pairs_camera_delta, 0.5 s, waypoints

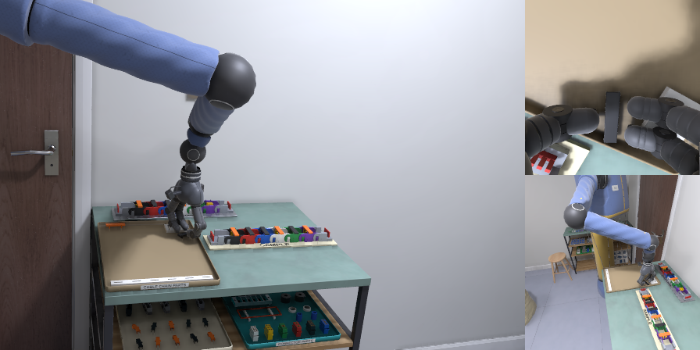R -235 178 1765, -12 94 32, -67 -32 67, 24, tips 0 -24 158, 15 23 160, -15 23 160. Base. Camera 717, 10 -95 -29

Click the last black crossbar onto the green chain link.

position x=+0 y=-1 z=+0 rotation rx=-0.1 ry=+0.0 rz=+0.1 grip=-13 thumb thumb_x=+0 thumb_y=+7 thumb_z=+0 index index_x=+0 index_y=-6 index_z=+0 middle middle_x=+0 middle_y=-7 middle_z=+0
